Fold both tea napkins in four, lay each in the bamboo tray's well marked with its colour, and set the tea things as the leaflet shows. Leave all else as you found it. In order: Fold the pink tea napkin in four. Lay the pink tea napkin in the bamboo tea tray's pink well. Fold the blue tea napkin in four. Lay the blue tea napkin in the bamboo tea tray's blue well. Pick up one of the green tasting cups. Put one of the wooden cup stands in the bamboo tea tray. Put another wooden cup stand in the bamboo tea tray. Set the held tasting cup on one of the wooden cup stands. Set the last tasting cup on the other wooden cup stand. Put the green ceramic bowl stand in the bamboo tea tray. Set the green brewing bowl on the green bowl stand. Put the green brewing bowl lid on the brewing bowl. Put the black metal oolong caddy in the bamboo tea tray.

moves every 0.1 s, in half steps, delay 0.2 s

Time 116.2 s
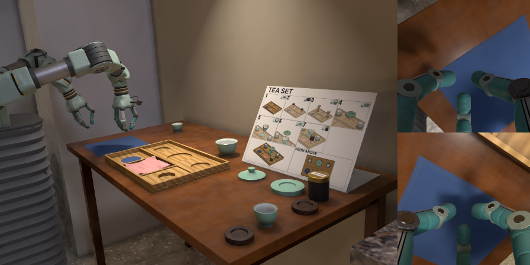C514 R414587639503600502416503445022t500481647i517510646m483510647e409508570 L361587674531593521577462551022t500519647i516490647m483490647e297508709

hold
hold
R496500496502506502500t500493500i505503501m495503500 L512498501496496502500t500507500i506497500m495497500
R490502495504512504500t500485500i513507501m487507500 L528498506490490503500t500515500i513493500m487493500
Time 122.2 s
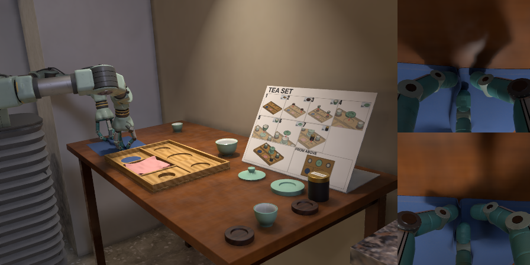C514 R409608637488598517401489492015t500485646i515509646m487507647e415527561 L382608681512598483544510589016t500517646i514491646m487492647e308532707

R500502494t500505500i495497500m505497500 Lt500495500i496503500m505503500
R500502494t500505500i495497500m505497500 L496502500t500495500i496503500m505503500
Rt500504500i496497500m505497499 L494502500t500495500i496503500m505503499
R500502494t500505500i496496500m506496499 Lt500495500i495503500m506503499
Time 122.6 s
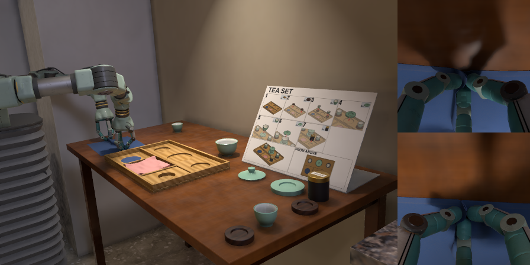C514 R409608637488598517401489492005t500490646i510507647m492505647e415527560 L381609682512598483545510589004t500510646i509494647m492495647e308532708

R500502494t500506499i495496499m507495498 L494502500t500494499i499501499m508504498
Rt500501499i494496499m503497498 Lt500497498i496503498m506503497
Rt500505498i495496497m506495496 Lt500492496i491506495m511506494
Rt500509496i491493494m511492493 Lt500490495i486509493m515508491
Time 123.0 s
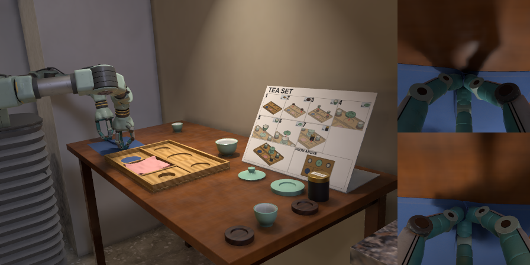C514 R409608637488598518401490492001t500492648i507506648m493505649e415527560 L381608682512598483544510589001t500508648i508495648m492496649e308531708

Rt500512494i488491492m515490491
Ri488491492
Li487509492
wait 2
R498498496 L496498500
R498490496 L496492500
R496482496 L494482498
R496472496 L494474496
R494466494t500509496i491493494m511492493 L492468496t500492496i490507494m511504494
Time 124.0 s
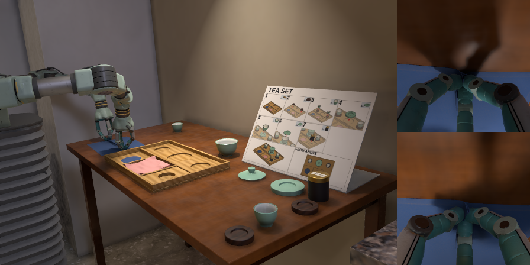C514 R409608636488598517401489492000t500492648i506506648m494505649e415527559 L381608682512598483544510589000t500507648i507495648m493499648e307531708

R494466494t500507497i494494496m508493495 L490466495t500494497i493505496m509502495
R494468494 L488466493
R494468492 L488468493i492506496
R492470492 L490472495
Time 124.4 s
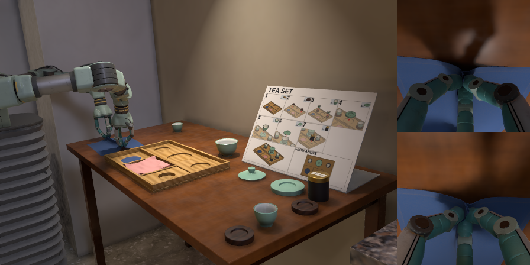C514 R408604636488598517401489492000t500492648i506506648m494505649e415524558 L380604682512598483544510589000t500507648i508494648m493499648e306529708

R492474492 L490476495
R494480494 L490480495
R496484494t500508496i492494495m510493494 L492484498i491507495m510503495
R496490496t500509496i491493495m511492494 Lt500493496i490507494m511503494
